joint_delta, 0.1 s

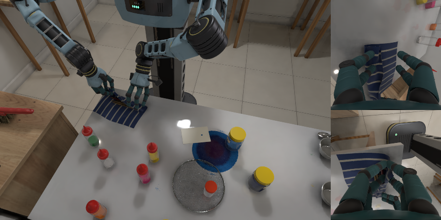R joints 93 50 -121 118 -87 57 68, 350 -142 42, -16 20 -97, -98 6 18, 0, tips 19 -4 132, 19 7 133, -19 8 133, -19 -7 133. L joints 90 11 -127 123 -150 80 126, 389 12 47, 64 -6 -77, 76 -8 64, 47, tips 19 32 131, 19 -32 131, -19 -31 131, -19 31 131. Torso joints 670. Base. Camera 867 312 735, -56 -20 -80, -29 96 -4

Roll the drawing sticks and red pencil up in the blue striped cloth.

R516468483521407508604500t500512494i500482491m500483492r500518491 L503503502494502492494500t500500500i500500500m500500500r500500500 B500500500
